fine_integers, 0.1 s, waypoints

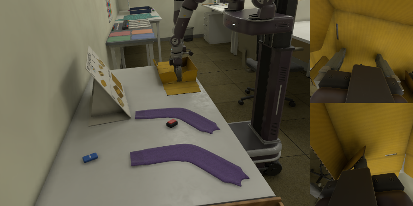R 428 -145 27, 0 0 -100, 100 0 0, 0. L 469 44 15, 0 0 -100, 0 -100 0, 94. Base. Camera 673 1447 556, -3 -89 -45, -99 8 -8
42832,-14517,2714,22186,22238,32,0,46899,4389,1475,-31414,28,36,9392,0,0,0

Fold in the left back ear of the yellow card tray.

42514,-13570,2639,22179,22227,-81,31,46794,4433,257,-31402,53,83,9400,24,22,-1
